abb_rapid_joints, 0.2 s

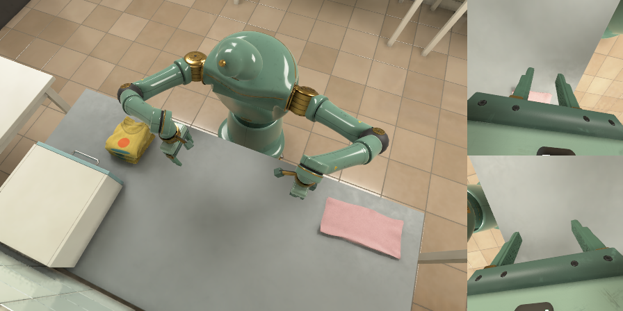R joints 126 31 -69 98 -121 134 113, 548 -109 141, -1 18 -98, 100 1 -1, 90. L joints 152 62 -101 105 164 -135 5, 521 326 134, -1 -1 -100, -100 1 1, 40. Torso joints 77. Base. Camera 844 236 1060, -35 -17 -92, -39 92 -2
T_ROB_R: MoveAbsJ [126.0,31.3,-68.5,97.7,-121.3,134.1,112.8], vmax, fine, tool0;
T_ROB_R: g_MoveTo 89.8;
T_ROB_L: MoveAbsJ [151.6,61.5,-100.7,105.0,164.0,-135.3,5.3], vmax, fine, tool0;
T_ROB_L: g_MoveTo 40.0;
Set_torso [76.9];
Set_base [0.0,0.0,0.0];

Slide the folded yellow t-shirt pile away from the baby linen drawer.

T_ROB_R: MoveAbsJ [126.0,31.5,-68.5,97.7,-121.3,134.1,112.8], vmax, fine, tool0;
T_ROB_L: MoveAbsJ [151.6,61.4,-100.8,105.1,164.0,-135.3,5.4], vmax, fine, tool0;
Set_base [0.9,-63.3,-0.1];
